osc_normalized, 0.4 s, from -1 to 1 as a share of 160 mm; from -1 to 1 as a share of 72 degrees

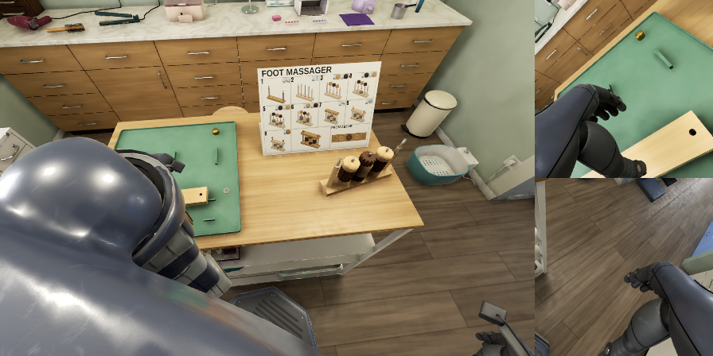R 276 -329 939, -17 12 -98, 80 -56 -21, 96, tips 15 -12 123, 21 106 124, 4 106 125, -13 107 122, -28 104 102. L 233 485 952, 1 0 -100, -76 -65 0, 75, tips 15 -3 125, 21 -92 126, 4 -93 125, -13 -94 121, -27 -91 108. Base. Head 33 56. Camera 91 40 1496, 47 31 -83, 55 -83 0

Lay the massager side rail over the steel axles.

[0.000, 0.000, 0.000, 0.000, 0.000, 0.000, -1.00, 0.000, 0.000, 0.000, 0.000, 0.000, 0.000, 0.000, 0.000, 0.000, 0.000, 0.000, 0.000, 0.000, 0.000, 0.000, -0.220, 0.081, -0.157, 0.003, 0.000, 0.018, -0.58, 0.000, 0.030, 0.001, 0.000, -0.009, -0.006, 0.000, 0.000, 0.000, 0.000, 0.000, 0.000, 0.000, 0.000, 0.000, 0.000, 0.000, 0.000, 0.000, 0.000]
